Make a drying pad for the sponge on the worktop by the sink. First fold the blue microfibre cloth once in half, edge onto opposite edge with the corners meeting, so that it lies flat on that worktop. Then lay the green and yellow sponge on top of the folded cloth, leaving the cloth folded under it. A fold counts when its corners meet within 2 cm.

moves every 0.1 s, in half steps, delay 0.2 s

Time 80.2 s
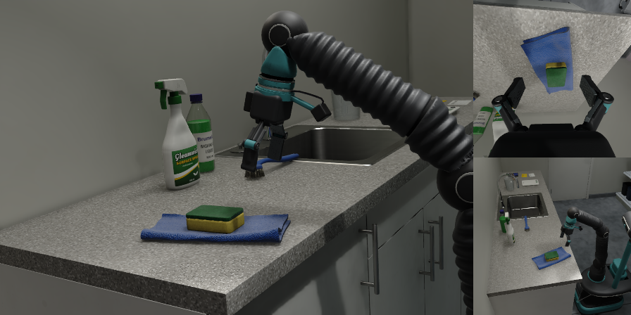C512 R508558512477597507454495411096e591565484

hold
hold
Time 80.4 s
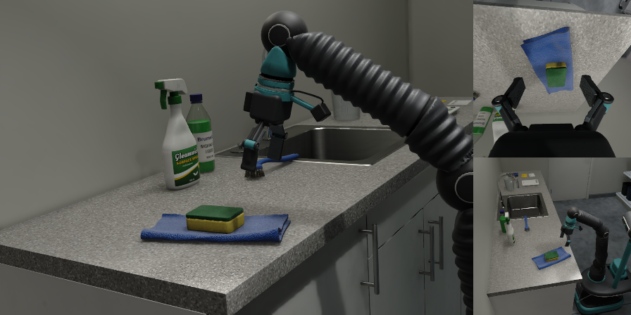C512 R508558512477597507454496411096e591565484

hold
hold
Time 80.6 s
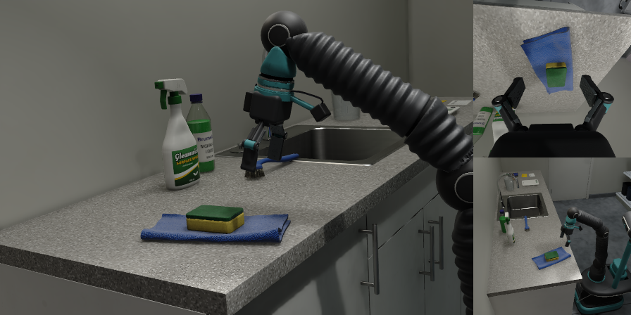C512 R508558512477597507454496411096e590565484

hold
hold
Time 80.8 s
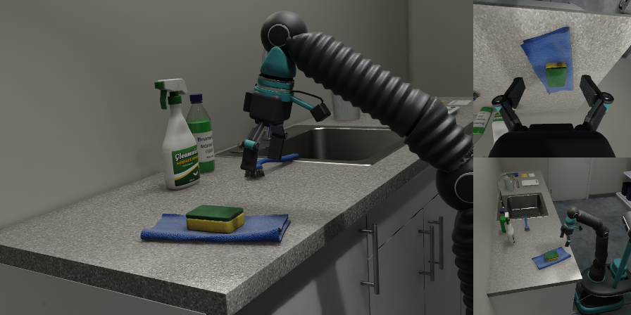C512 R508558512477597507454496411096e590565484

hold
hold
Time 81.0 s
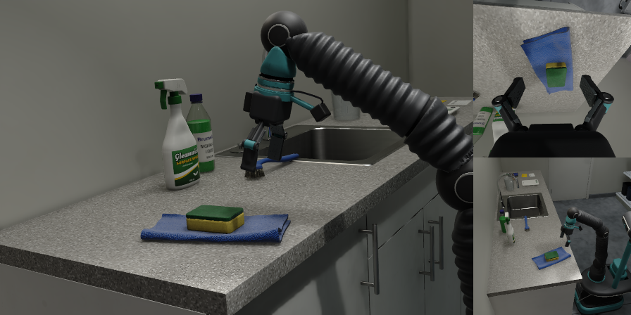C512 R508558512477597507454496411096e590565484

done
